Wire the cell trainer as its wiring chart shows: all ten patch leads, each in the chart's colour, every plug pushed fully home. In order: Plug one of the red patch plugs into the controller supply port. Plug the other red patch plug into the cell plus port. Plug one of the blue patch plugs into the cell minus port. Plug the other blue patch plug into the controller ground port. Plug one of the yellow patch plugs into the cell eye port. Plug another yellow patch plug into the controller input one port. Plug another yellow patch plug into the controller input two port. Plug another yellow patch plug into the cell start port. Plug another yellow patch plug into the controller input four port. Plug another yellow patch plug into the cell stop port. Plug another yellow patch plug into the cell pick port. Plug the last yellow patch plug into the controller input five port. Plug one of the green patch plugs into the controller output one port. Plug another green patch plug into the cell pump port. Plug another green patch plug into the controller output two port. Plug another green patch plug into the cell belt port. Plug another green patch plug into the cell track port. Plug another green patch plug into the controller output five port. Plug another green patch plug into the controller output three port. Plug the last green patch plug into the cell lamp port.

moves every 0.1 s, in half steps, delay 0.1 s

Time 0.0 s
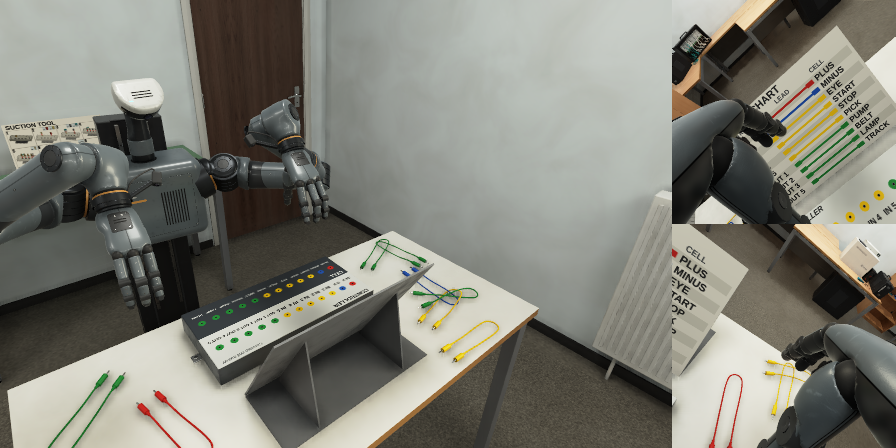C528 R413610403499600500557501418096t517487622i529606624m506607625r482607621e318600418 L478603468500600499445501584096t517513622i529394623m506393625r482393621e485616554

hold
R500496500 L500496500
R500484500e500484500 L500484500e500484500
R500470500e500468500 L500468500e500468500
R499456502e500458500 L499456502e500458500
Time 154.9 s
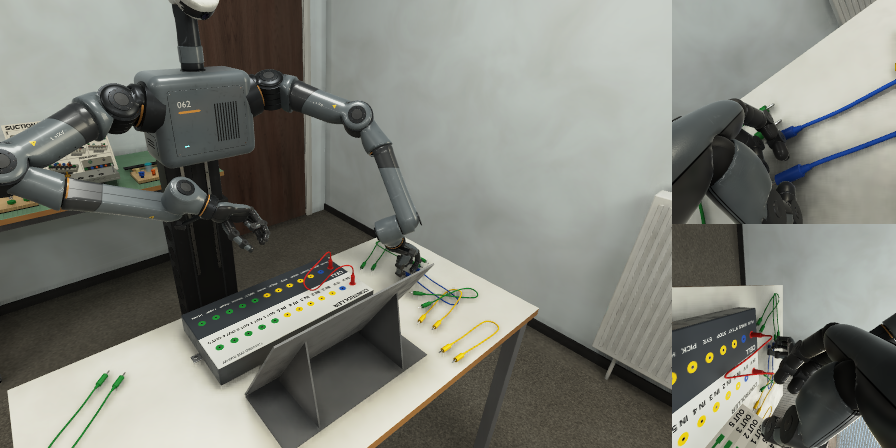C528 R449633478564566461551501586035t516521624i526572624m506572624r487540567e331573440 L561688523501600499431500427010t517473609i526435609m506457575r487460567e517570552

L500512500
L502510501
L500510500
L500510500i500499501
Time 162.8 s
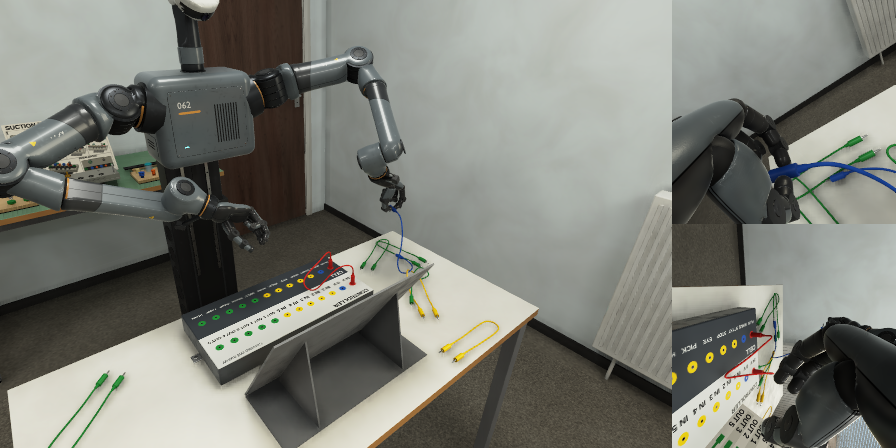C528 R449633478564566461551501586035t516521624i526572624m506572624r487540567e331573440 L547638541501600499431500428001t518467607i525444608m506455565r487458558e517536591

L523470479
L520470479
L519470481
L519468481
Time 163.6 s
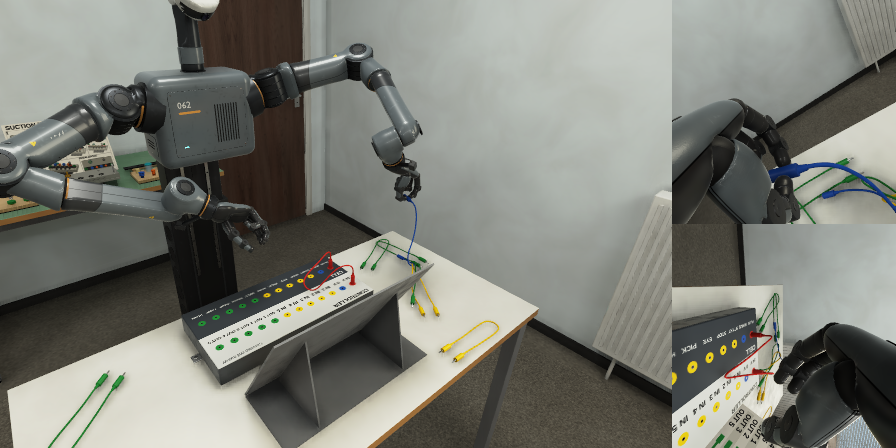C528 R449633478564566461551501586035t516521624i526572624m506572624r487540567e331573440 L556624532501600500431500428001t518467607i525444608m506455565r487458558e517533588

L515464483
L513464482
L512464484
L511468486
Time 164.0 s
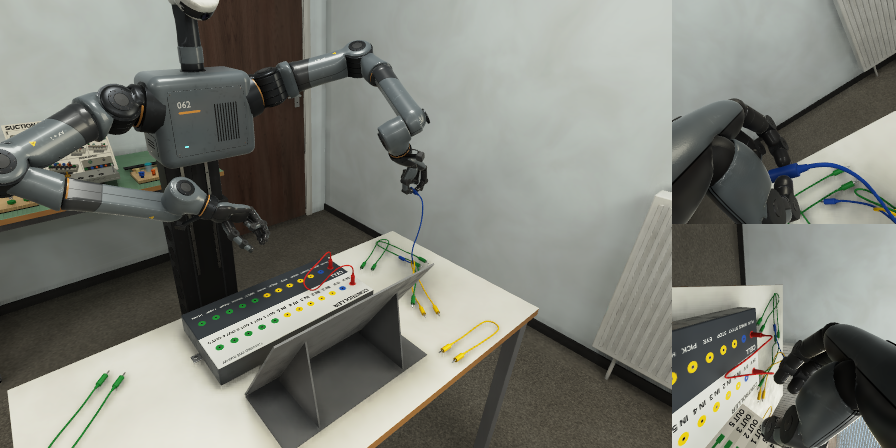C528 R449633478564566461551501586035t516521624i526572624m506572624r487540567e331573440 L559617528501600499431500428001t518467607i525444608m506455565r487458558e517531587

L510474487
L508480491
L506484494
hold
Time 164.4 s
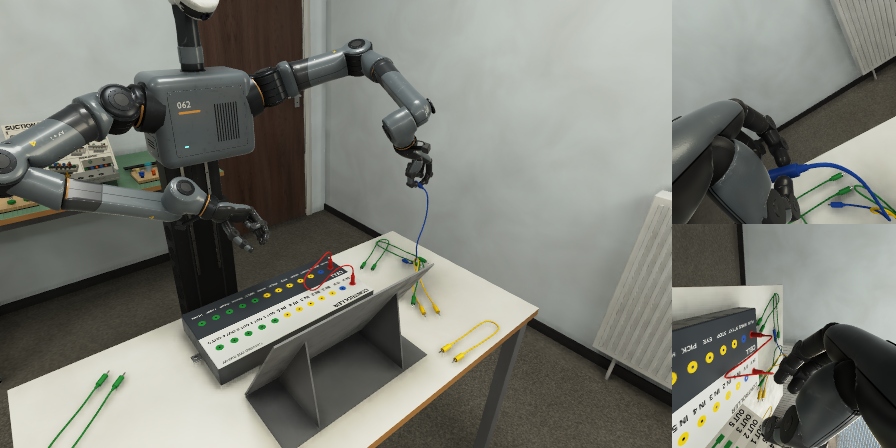C528 R449633478564566461551501586035t516521624i526572624m506572624r487540567e331573440 L562611525501600500431500428001t518467607i525444608m506455565r487458558e517530585

L501498498
hold
hold
hold
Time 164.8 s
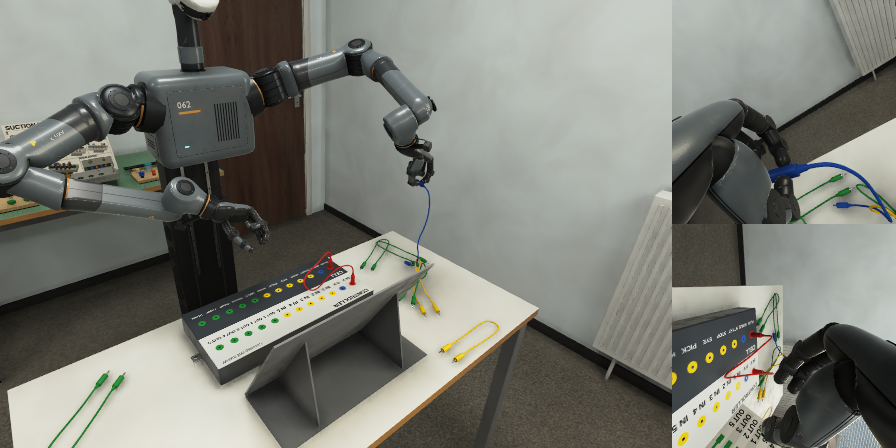C528 R449633478564566461551501586035t516521624i526572624m506572624r487540567e331573440 L562610525501600500431500428001t518467607i525444608m506455565r487458558e517530585

hold
Lt500497499
hold
hold
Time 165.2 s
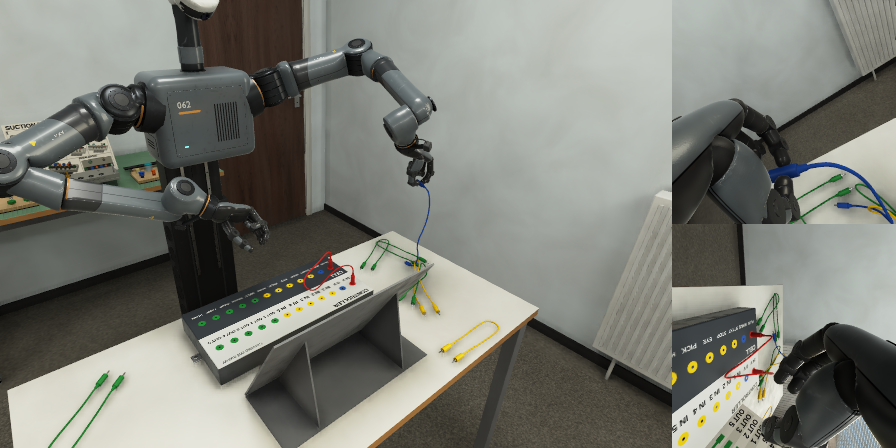C528 R449633478564566461551501586035t516521624i526572624m506572624r487540567e331573440 L562610525501600499431500428001t518467607i525444608m506455565r487458558e517530585

hold
hold
L500498500
R500492500e500492500 L500490500e499488497
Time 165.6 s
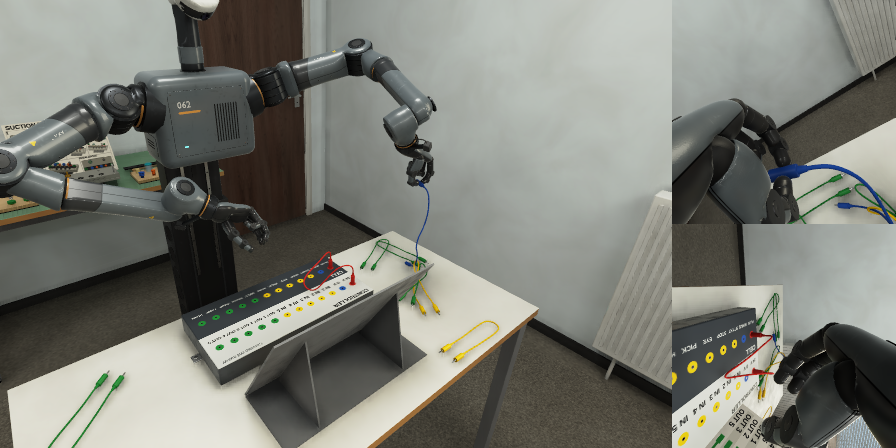C528 R449633478564566461551501586035t516521624i526572624m506572624r487540567e331573440 L562610525501600499431500428001t517467607i525444608m506455565r487458558e517530585

R500478500e500478500 L500476500e499474497
R500464500e500464500 L498464499e500462500
R497452501e500454500 L499454502e499456502
R499446502e499450497 L499448502e498456503
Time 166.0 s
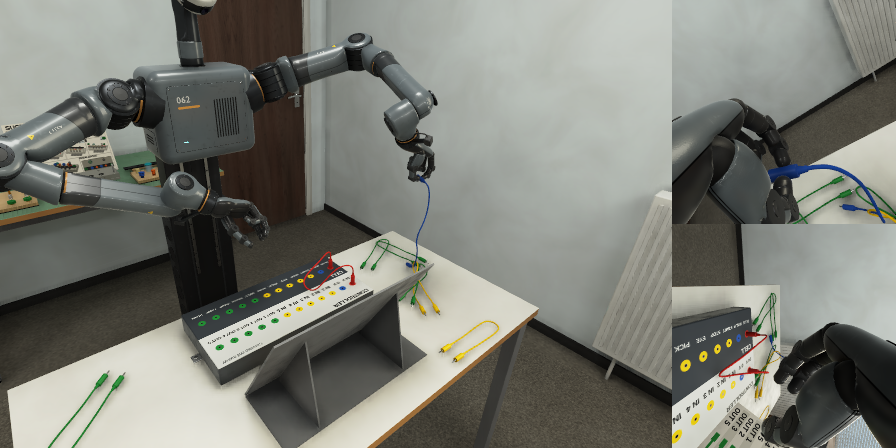C528 R449629478564566461551501586035t516521624i526572624m506572624r487540567e331569440 L562605524501600499431500428001t517467607i525444608m506455565r487458558e517525585

R500452500e501454498 L499452502e499458502
R500458500e500458500 L500456500e500460500
R500460500e500460500 L500460500e500460500
R500464500e500464500 L500464500e500462500
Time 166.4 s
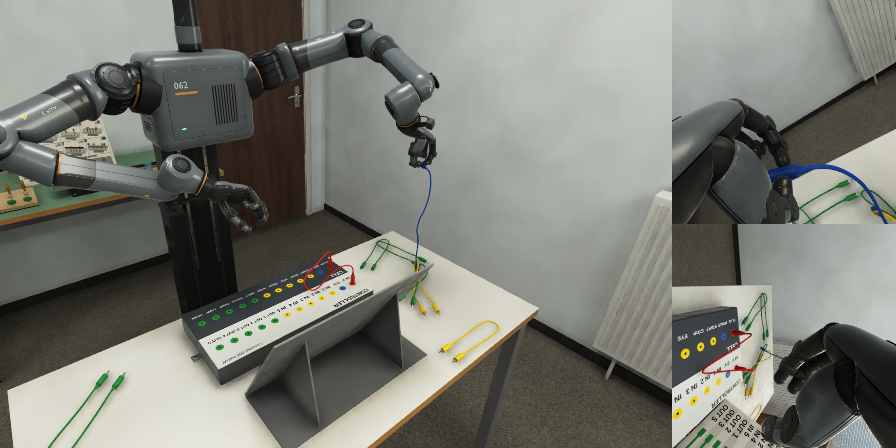C528 R449618479564566461551501586035t516521624i526572624m506572624r487540567e331558440 L562594525501600499431500428001t517467607i525444608m506455565r487458558e516515585

R500464500e500464500 L500462500e500462500
R500462500e500462500 L500462500e500462500
R500462500e500464500 L500462500e500462500
R500470500e499470502 L500470500e501464498
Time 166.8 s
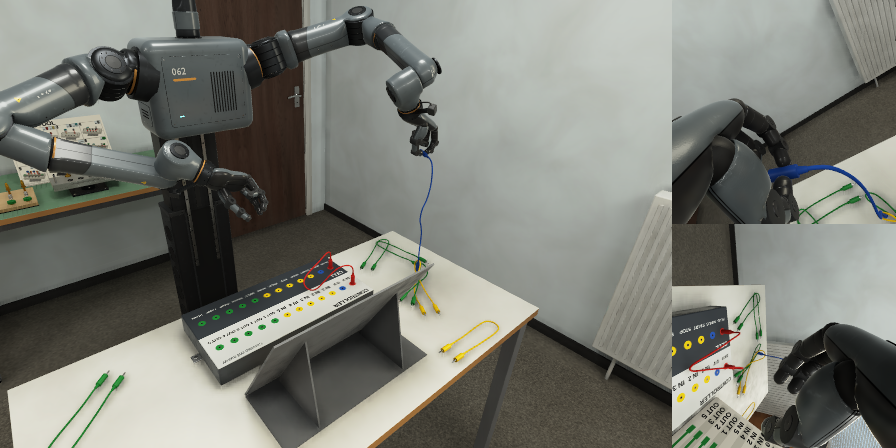C528 R449610478564566461551501586035t516521624i526572624m506572624r487540567e331550440 L562586525501600499431500428001t517467607i525444608m506455565r487458558e516507585

R500484500e500482504 L500484500e502474497
hold
hold
hold
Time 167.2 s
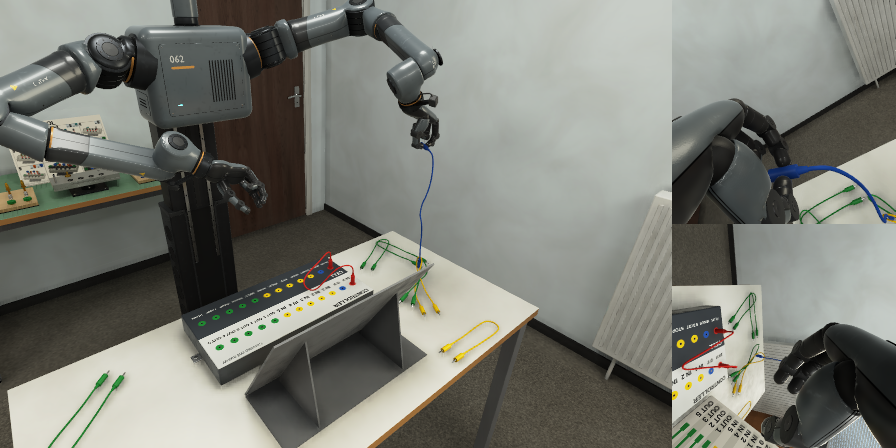C528 R449606478564566461551501586035t516521624i526572624m506572624r487540567e331546440 L562582525501600499431500427001t517467607i525444608m506455565r487458558e517501585

hold
hold
hold
hold
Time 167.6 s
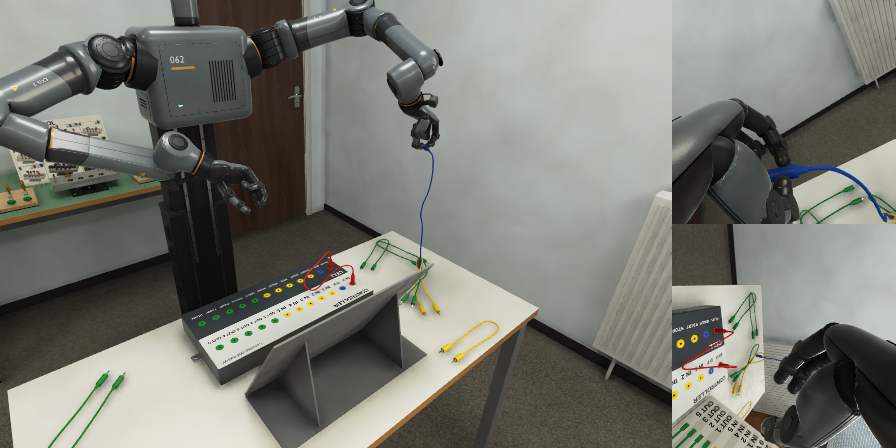C528 R449606478564566461551501586035t516521624i526572624m506572624r487540567e331546440 L562582524501600499431500428001t517467607i525444608m506455565r487458558e517502585

hold
hold
hold
hold
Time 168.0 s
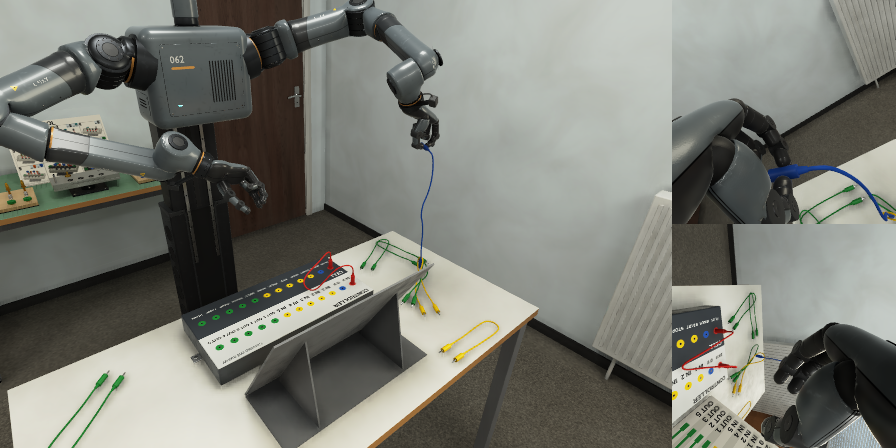C528 R449606478564566461551501586035t516521624i526572624m506572624r487540567e331546440 L562582525501600499431500428001t517467607i525444608m506455565r487458558e517502585

hold
hold
hold
hold
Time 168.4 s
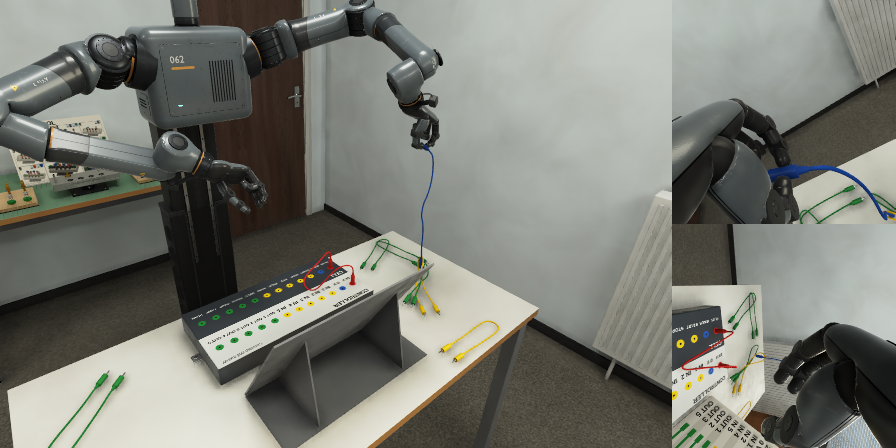C528 R449606478564566461551501586035t516521624i526572624m506572624r487540567e331546440 L562582525501600499431500428001t517467607i525444608m506455565r487458558e517502585

hold
hold
hold
hold
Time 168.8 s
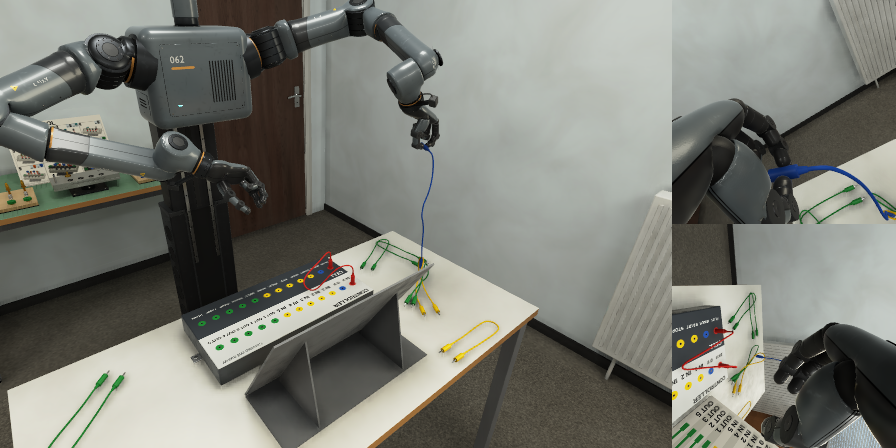C528 R449606478564566461551501586035t516521624i526572624m506572624r487540567e331546440 L562582525501600499431500428001t517467607i525444608m506455565r487458558e517502585

hold
hold
hold
hold
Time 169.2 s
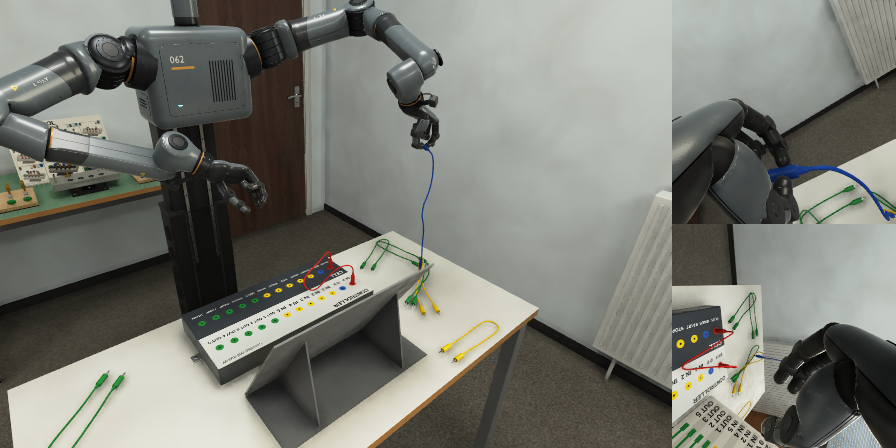C528 R449606478564566461551501586035t516521624i526572624m506572624r487540567e331546440 L562582525501600499431500428001t517467607i525444608m506455565r487458558e517502585

hold
hold
hold
hold
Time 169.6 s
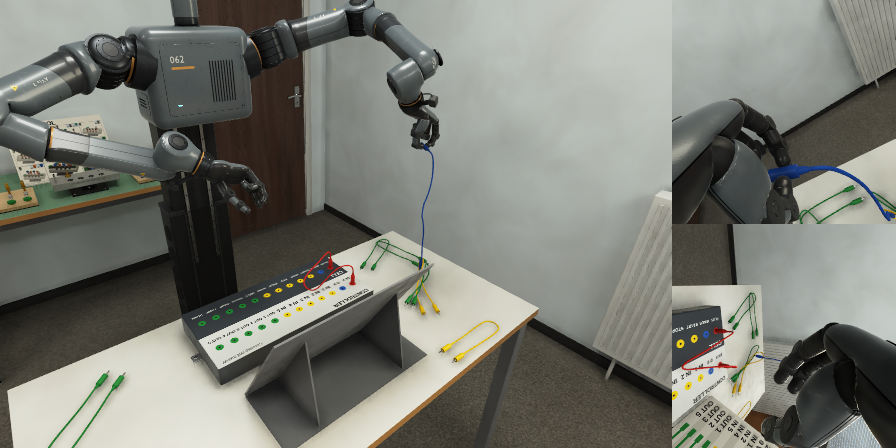C528 R449606478564566461551501586035t516521624i526572624m506572624r487540567e331546440 L562582525501600499431500428001t517467607i525444608m506455565r487458558e517502585

hold
hold
hold
hold
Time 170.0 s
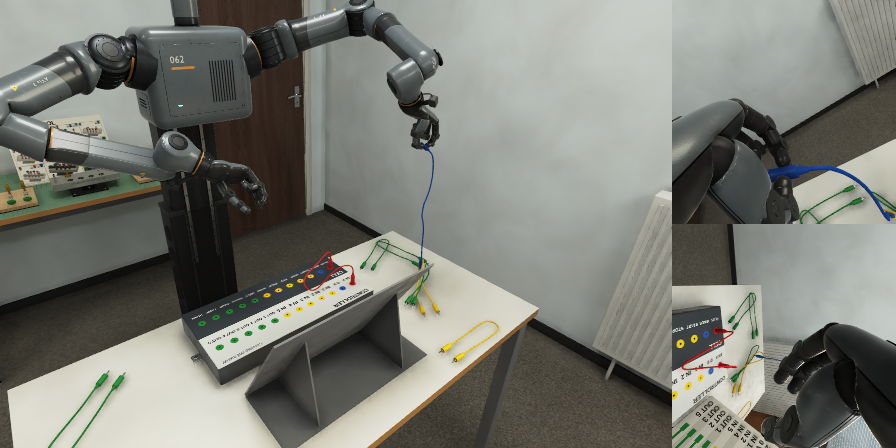C528 R449606478564566461551501586035t516521624i526572624m506572624r487540567e331546440 L562582525501600499431500428001t517467607i525444608m506455565r487458558e517502585

hold
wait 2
L493492496500504500500
L488484493500510500500
R497500501 L485476491500512500500
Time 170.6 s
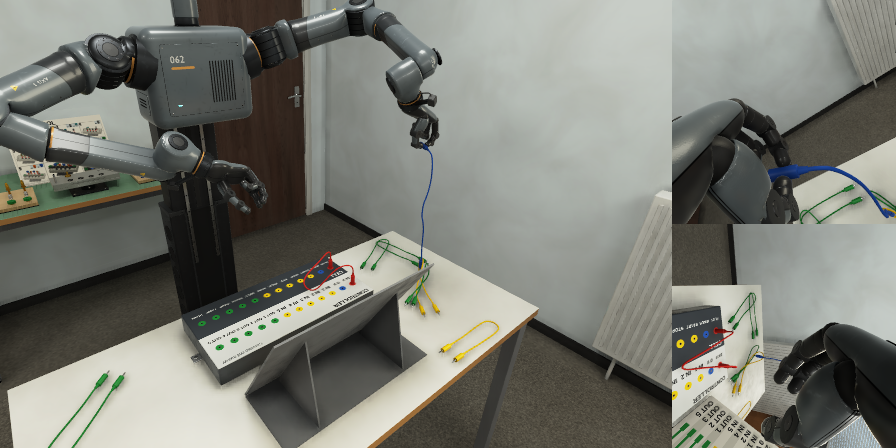C528 R449606478564566461551501586035t516521624i526572624m506572624r487540567e331546440 L561581524501600500429500429001t517467607i525445608m506455565r487458558e517501585

L481472488500514500500
L480470487500516500500
R500500500 L480472490500516500500
L481470488500516500500
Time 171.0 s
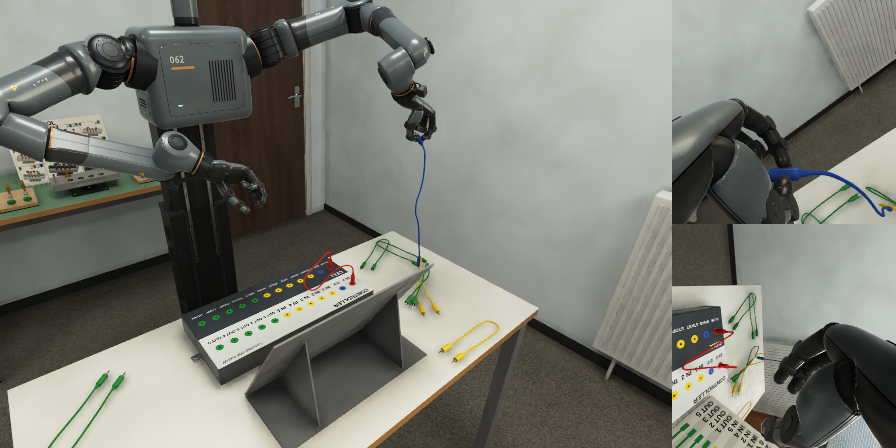C528 R449606478564566461551501586035t516521624i526572624m506572624r487540567e331546440 L557575522501600499422500438001t517467607i525445608m506455565r487458558e515500588

L482470487500516500500
L482470487500516500500
L480472487500516500500
L481474488500514500500
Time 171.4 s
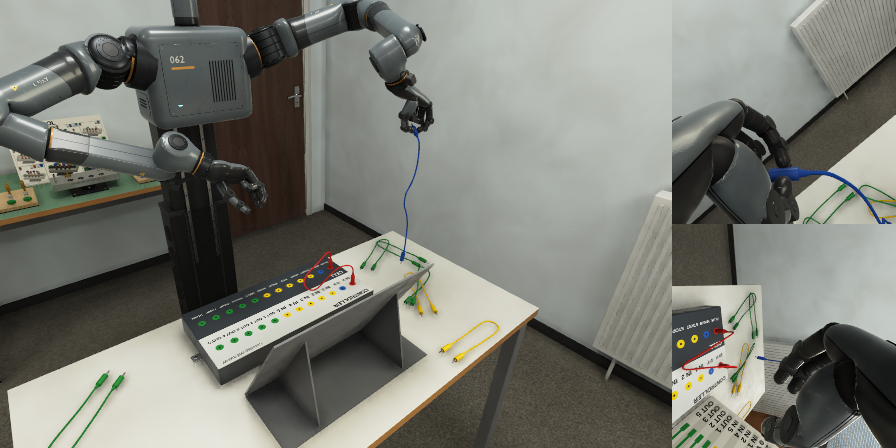C528 R449606478564566461551501586035t516521624i526572624m506572624r487540567e331546440 L553569519501600499415500447001t517467607i525445608m506455565r487458558e514498591

L485478491500512500500
L489484495500510500500
L492490498500506500500
hold
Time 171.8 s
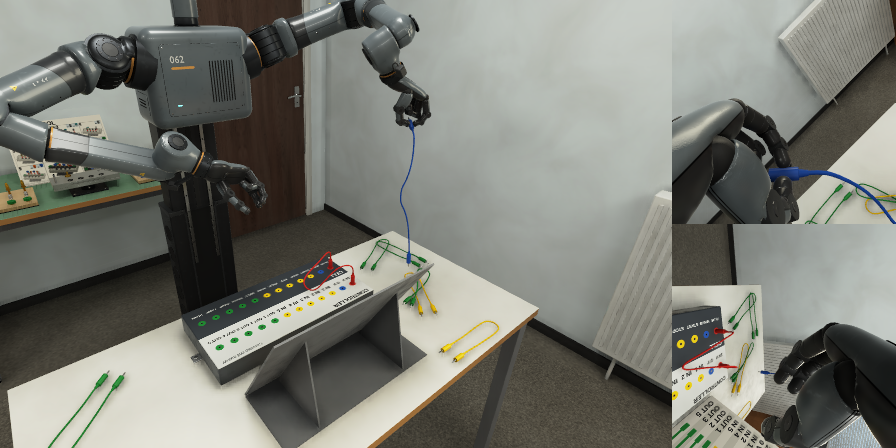C528 R449606478564566461551501586035t516521624i526572624m506572624r487540567e331546440 L550565517501600499411501455001t517467607i525445608m506455565r487458558e513497593

hold
hold
hold
hold
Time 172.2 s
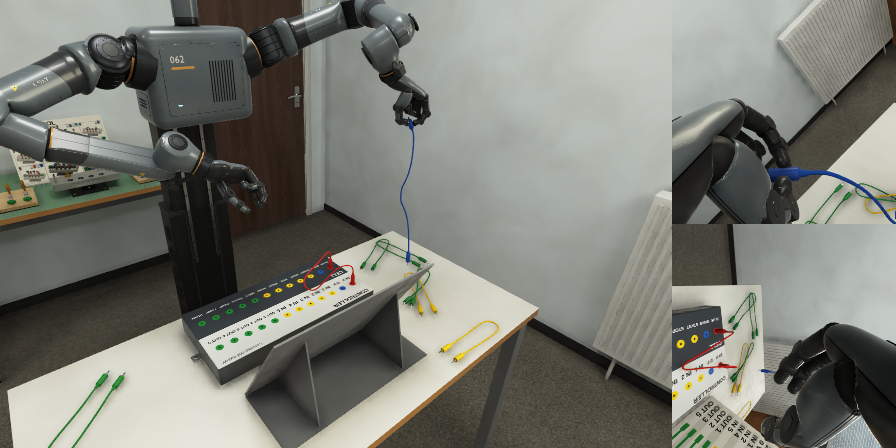C528 R449606478564566461551501586035t516521624i526572624m506572624r487540567e331546440 L550564517501600499411501455001t517467607i525445608m506455565r487458558e513497593

hold
L500498500
hold
hold
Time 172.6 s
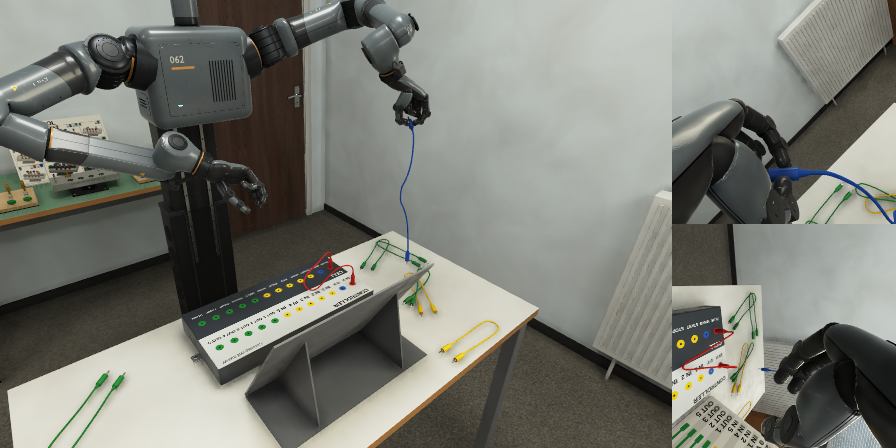C528 R449606478564566461551501586035t516521624i526572624m506572624r487540567e331546440 L550564517501600499411501455001t517467607i525445608m506455565r487458558e513497593

hold
hold
hold
Lt502496499i500504498
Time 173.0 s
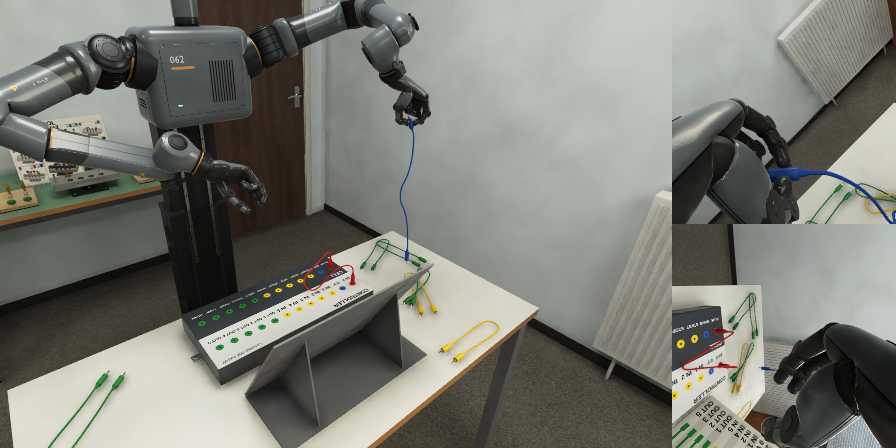C528 R449606478564566461551501586035t516521624i526572624m506572624r487540567e331546440 L550564517501600499411501455001t517467607i525445608m506455565r487458558e513497593

hold
hold
hold
hold
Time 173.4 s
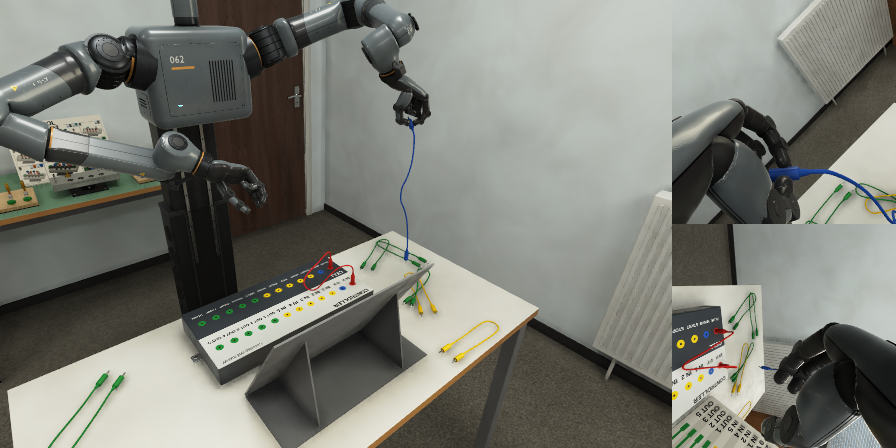C528 R449606478564566461551501586035t516521624i526572624m506572624r487540567e331546440 L550564517501600499411501455001t518467607i525445609m506455565r487458558e513497593

hold
L494494494494494501500
L486486489486488503500
L482480484481482505500
L477476481478478505500
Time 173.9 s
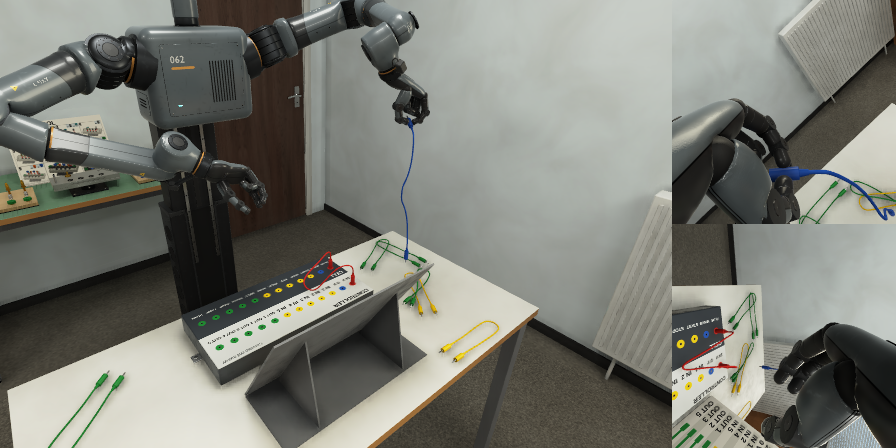C528 R449606478564566461551501586035t516521624i526572624m506572624r487540567e331546440 L548563516500600495413497451001t518467607i525445609m506455565r487458558e513497593

L474476482476476504500
L474478482476476504500
L475478480476476504500
L475478480475476506500
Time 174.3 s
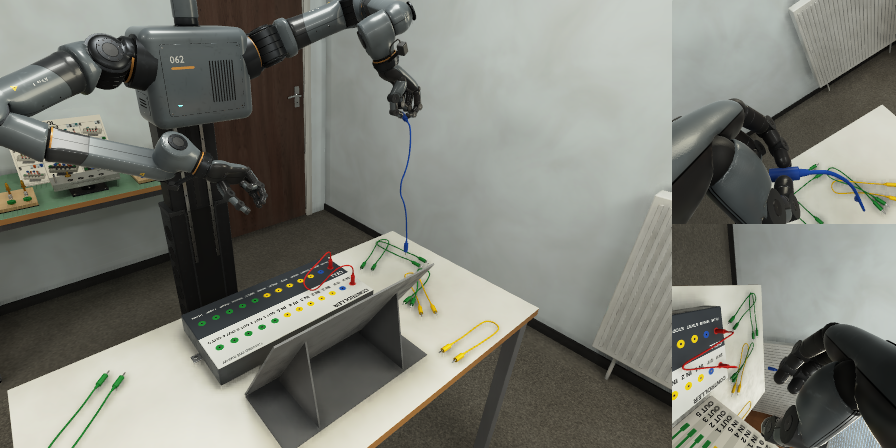C528 R449606478564566461551501586035t516521624i526572624m506572624r487540567e331546440 L543558511499597477423485438001t518467607i525445609m506455565r487458558e512496594

L475478480475476506500
L474478482478476505500
L472480480480476506500
L473480479480474509500
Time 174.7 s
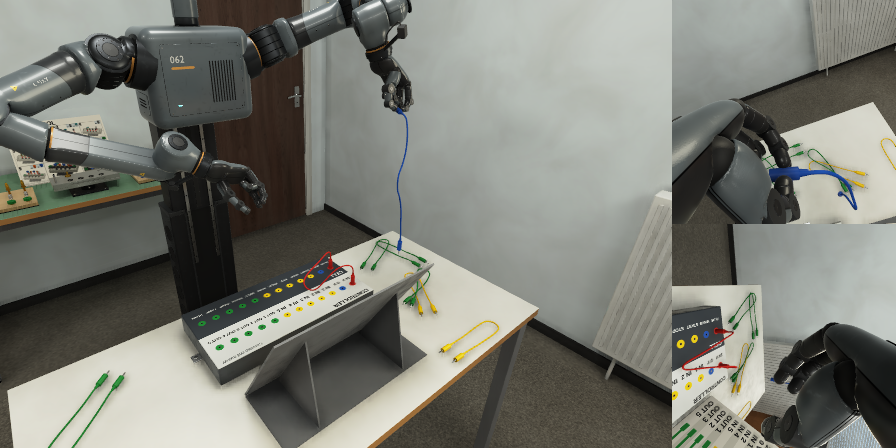C528 R449606478564566461551501586035t516521624i526572624m506572624r487540567e331546440 L538552506502592460436471429001t518467607i525445609m506455565r487458558e512496595

L473480479479472511500
L475480480482474510500
L473480479484474511500e497490493
L473482479484472511500
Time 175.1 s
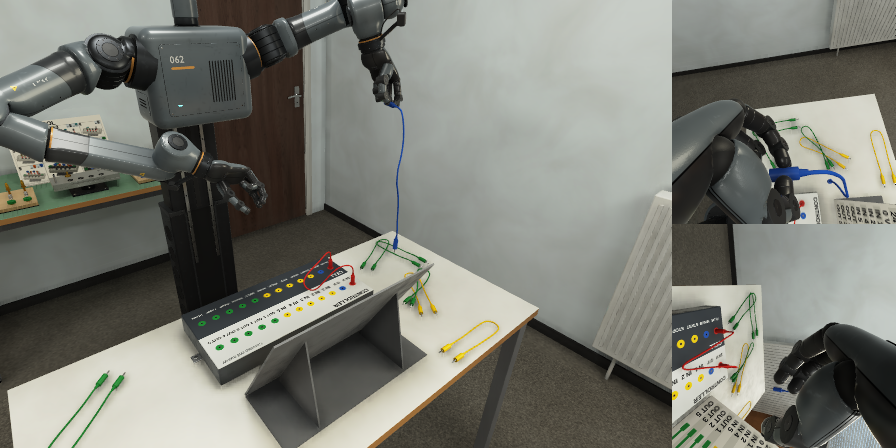C528 R449606478564566461551501586035t516521624i526572624m506572624r487540567e331546440 L533548501505585448454456423001t518467607i525445609m506455565r487458558e512495595

L473482479482472510500
L473482479482474510500
L473482479481474512500
L473484479483474513500
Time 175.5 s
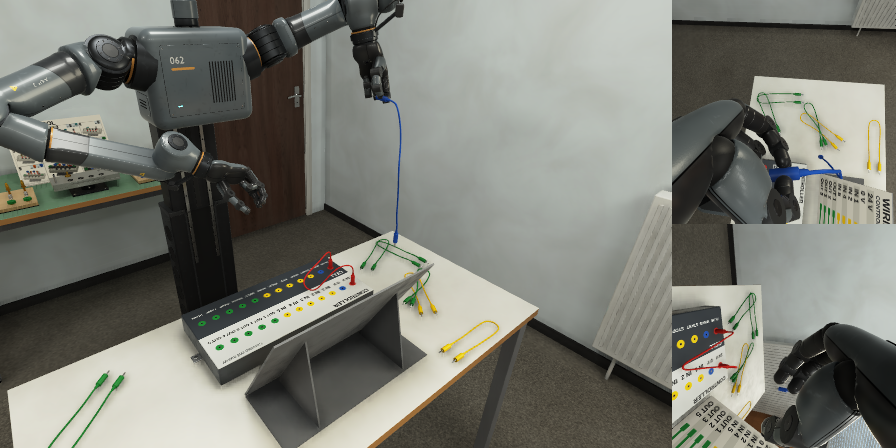C528 R449606478564566461551501586035t516521624i526572624m506572624r487540567e331546440 L527543497511578439474443422001t518467607i525445609m506455565r487458558e512494593

L473484479485472512500
L473484479487472513500
L471486478488472516500
L472488476490472517500
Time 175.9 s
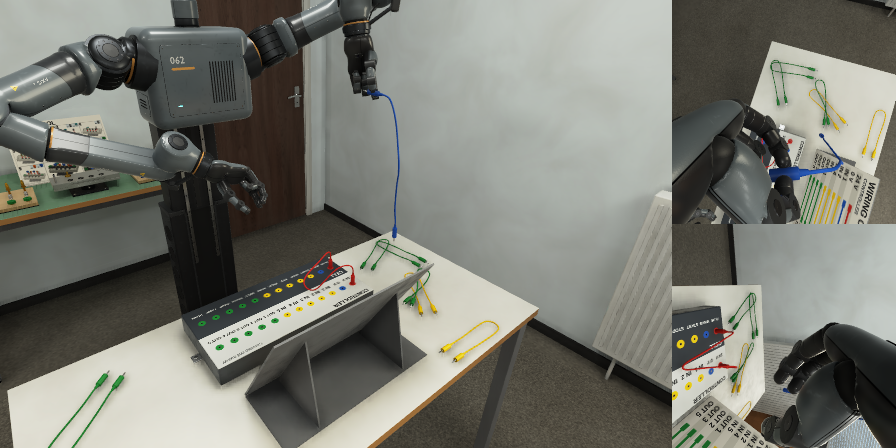C528 R449606478564566461551501586035t516521624i526572624m506572624r487540567e331546440 L522540492518572433496432426001t518467607i525445609m506455565r487458558e512493591

L472488476491472515500
L471488478491472515500
L471488478490472517500
L471488478490472517500t500496499
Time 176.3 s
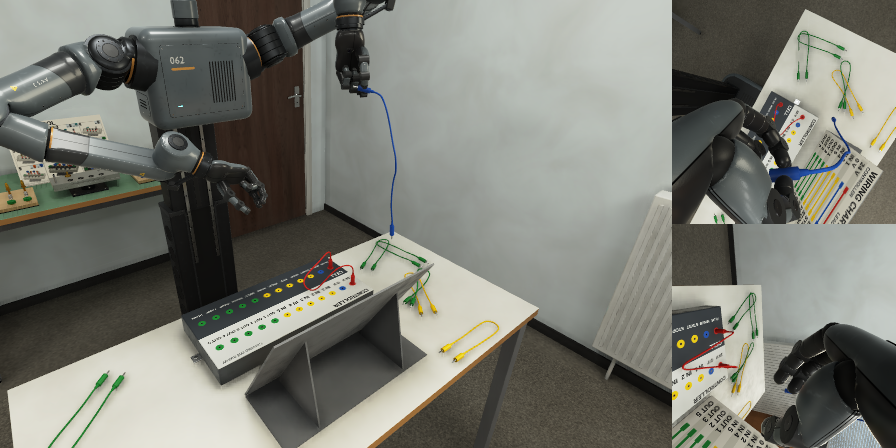C528 R449606478564566461551501586035t516521624i526572624m506572624r487540567e331546440 L516537487524570432520428433001t518467607i525445609m506455565r487458558e512492587

L472488476490472517500e498490487
L474490477488472516500
L474488477491472515500
L472488476494474517500
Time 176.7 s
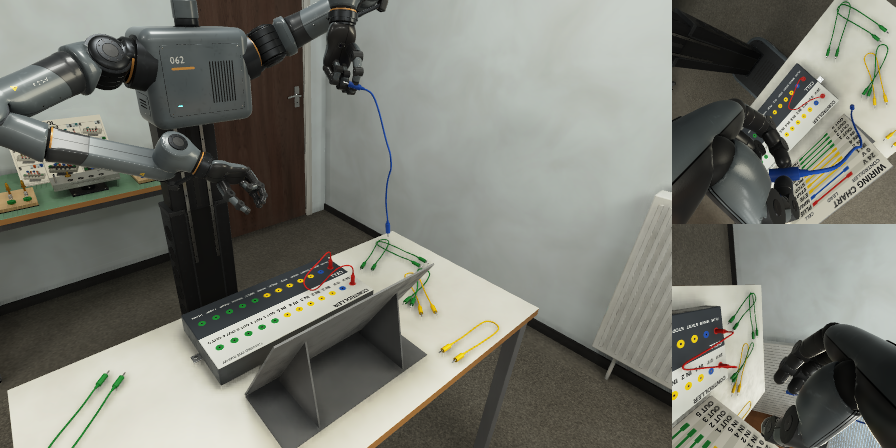C528 R449606478564566461551501586035t516521624i526572624m506572624r487540567e331546440 L511535482530567433543427446001t517467608i525445609m506455565r487458558e512491584

L472486476496474521500
L474488477496472521500
L474490477497472520500
L474490477497474520500
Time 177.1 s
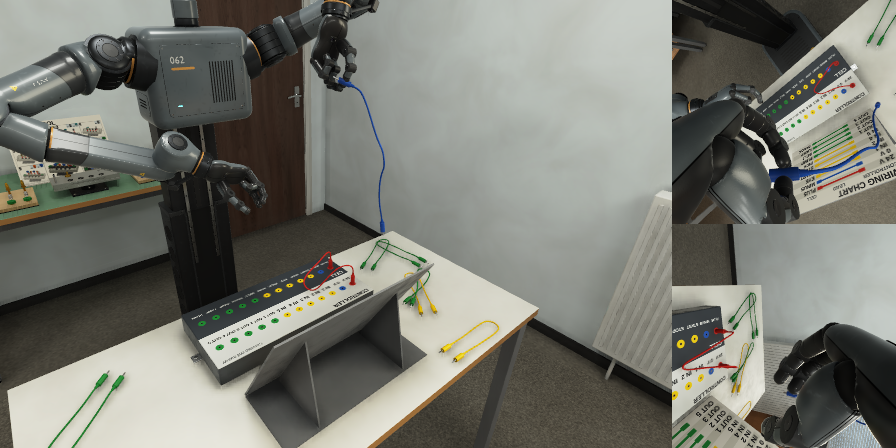C528 R449606478564566461551501586035t516521624i526572624m506572624r487540567e331546440 L505532477534570437563433460001t517467608i525445609m506455565r487458558e513490580

L474488477496474521500
L475488475496472521500
L477490476497472520500
L479490477497474520500
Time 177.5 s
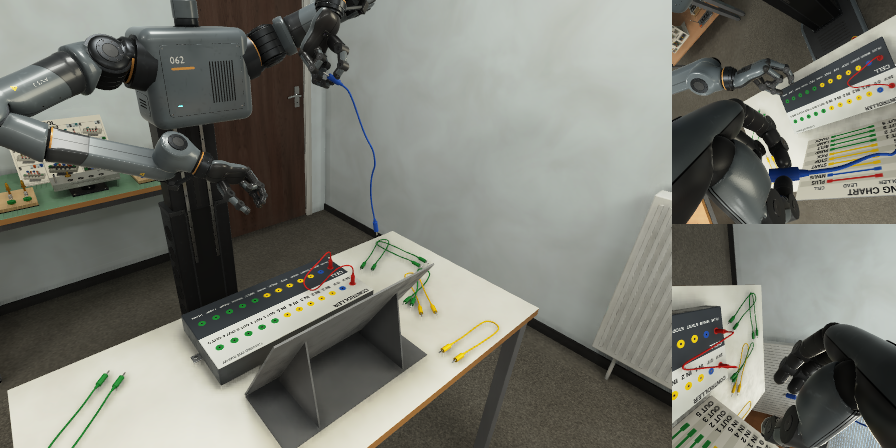C528 R449606478564566461551501586035t516521624i526572624m506572624r487540567e331546440 L500530473535574443579444476001t517467608i525445609m506455565r487458558e513489575

L479492477498474522500
L477494476498474522500e498492485
L477492476501474522500
L477492476502476523500
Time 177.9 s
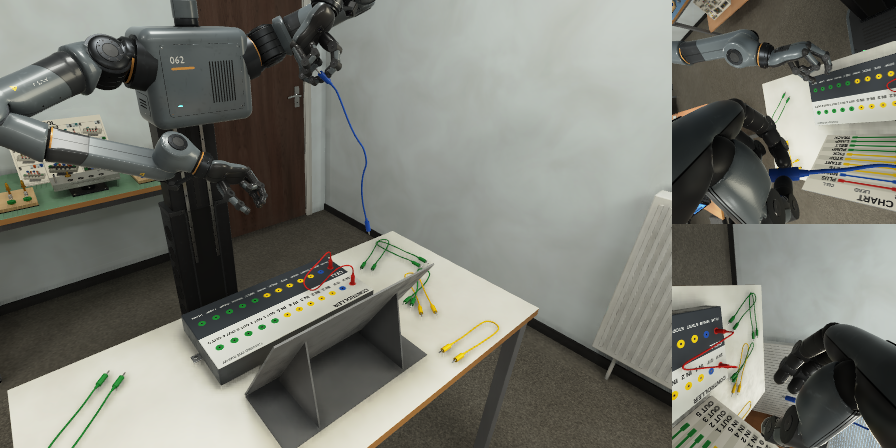C528 R449606478564566461551501586035t516521624i526572624m506572624r487540567e331546440 L495529468534579450590457494000t517467608i525445609m506455565r487458558e512488571

L475492475504476524500
L477492476504476524500
L477492476504476524500
L480494476504476524500
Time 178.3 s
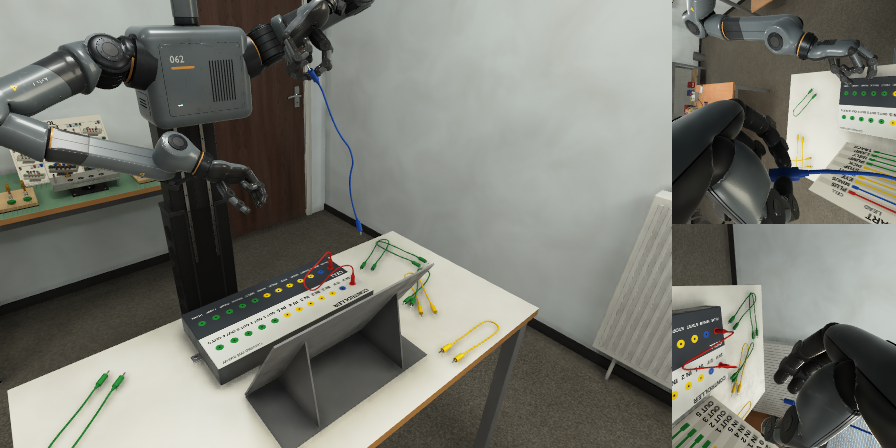C528 R449606478564566461551501586035t516521624i526572624m506572624r487540567e331546441 L489528463528586458596474511000t517467608i525445609m506455565r487458558e512488566

L479494477504476524500
L478494479502476523500
L479494480502480520500
L483496482503482518500
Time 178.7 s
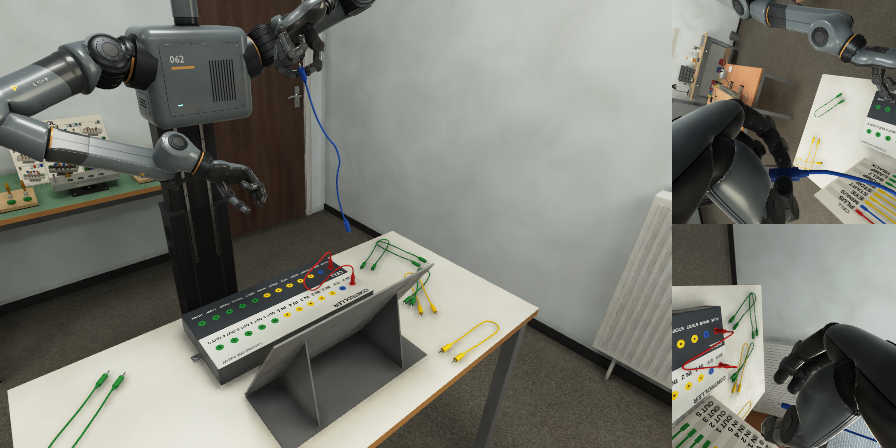C528 R449606478564566461551501586035t516521624i526572624m506572624r487540567e331546441 L484527458519592466595490528000t517467608i525445609m506455565r487458558e512488563

L487498487503486514500
L492498490501490510500
L496498495
hold
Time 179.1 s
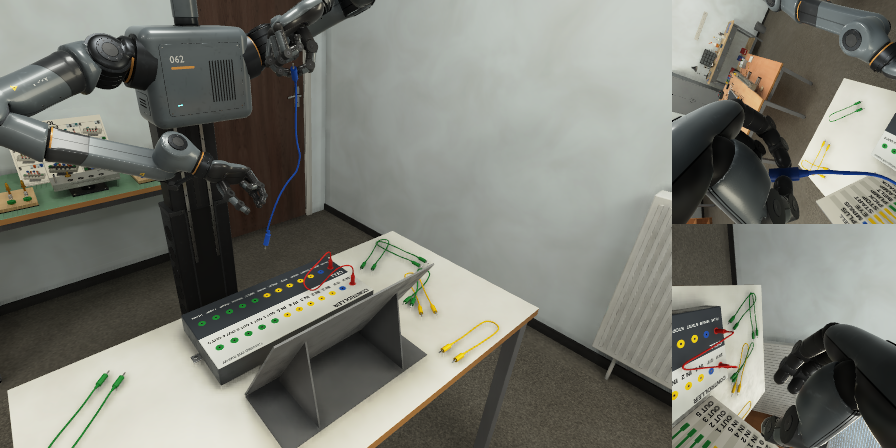C528 R449606478564566461551501586035t516521624i526572624m506572624r487540567e331546441 L481526455513594469592500538000t517467608i525445609m506455565r487458558e512488561

hold
hold
hold
hold
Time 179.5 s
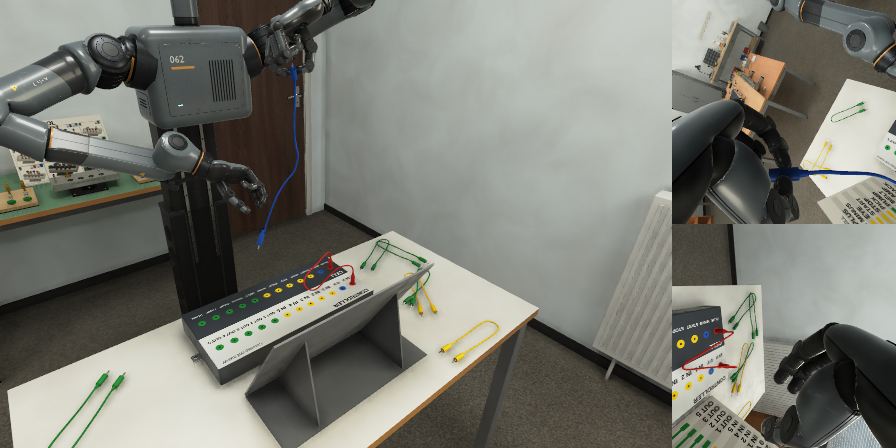C528 R449606478564566461551501586035t516521624i526572624m506572624r487540567e331546441 L481526455513594469592500539000t517467608i525445609m506455565r487458558e512488561

hold
hold
hold
hold
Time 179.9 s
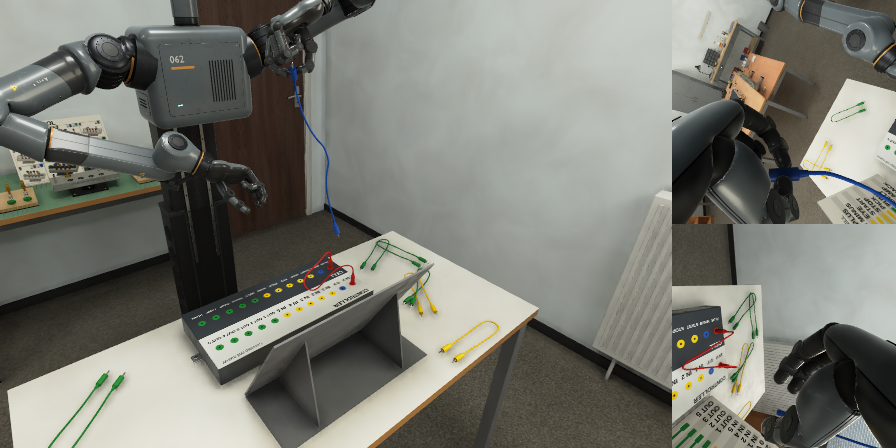C528 R449606478564566461551501586035t516521624i526572624m506572624r487540567e331546441 L481526455513594469592500539000t517467608i525445609m506455565r487458558e512488561

hold
hold
hold
hold
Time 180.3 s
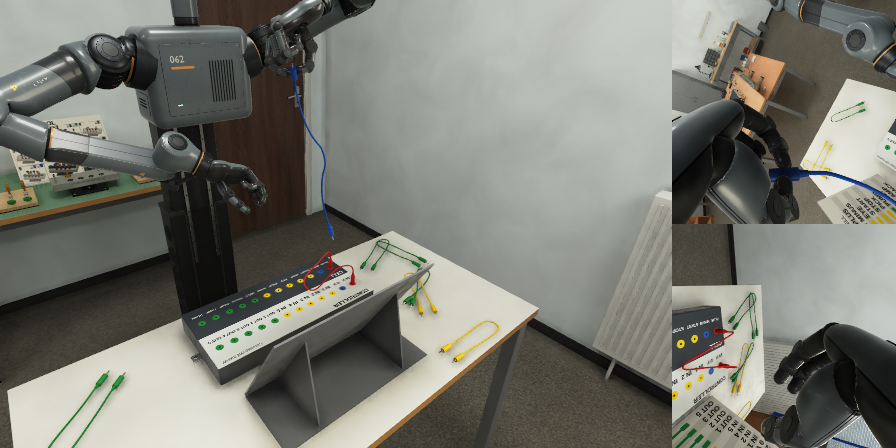C528 R449606478564566461551501586035t516521624i526572624m506572624r487540567e331546441 L481526455513594469592500539000t517467608i525445609m506455565r487458558e512488561

hold
hold
hold
hold
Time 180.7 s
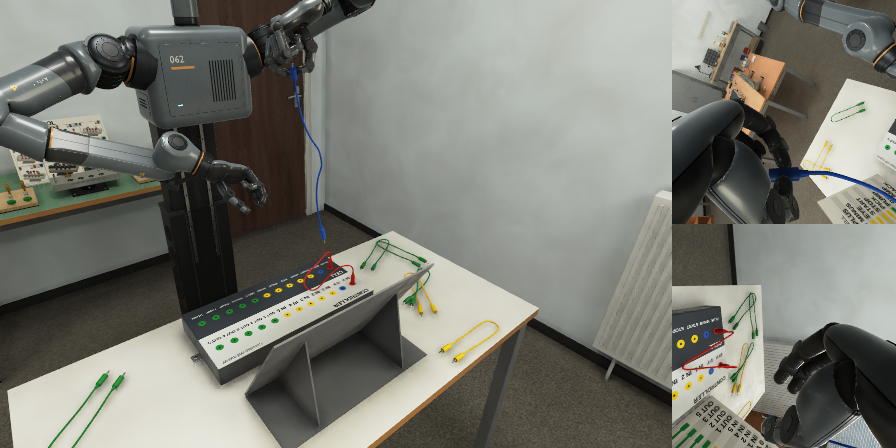C528 R449606478564566461551501586035t516521624i526572624m506572624r487540567e331546441 L481526455513594469592500539000t517467608i525445609m506455565r487458558e512488561

hold
hold
hold
hold
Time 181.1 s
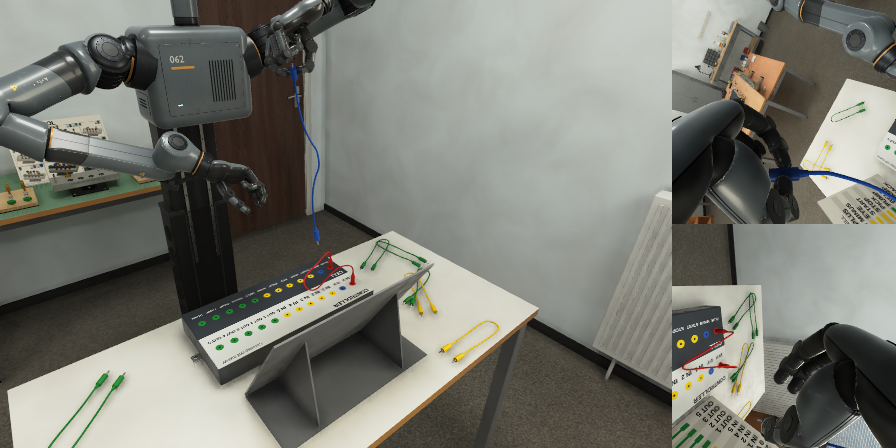C528 R449606478564566461551501586035t516521624i526572624m506572624r487540567e331546441 L481526455513594469592500539000t517467608i525445609m506455565r487458558e512488561

hold
hold
hold
hold
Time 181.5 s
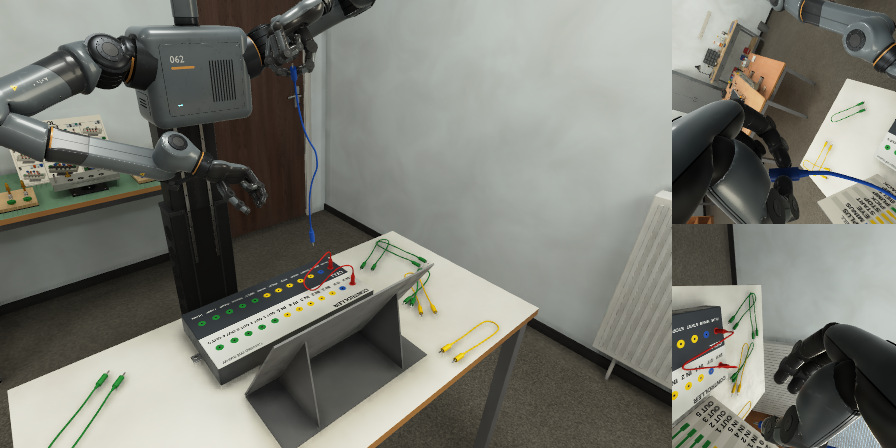C528 R449606478564566461551501586035t516521624i526572624m506572624r487540567e331546441 L481526455513594469592500539000t517467608i525445609m506455565r487458558e512488561

hold
hold
hold
hold
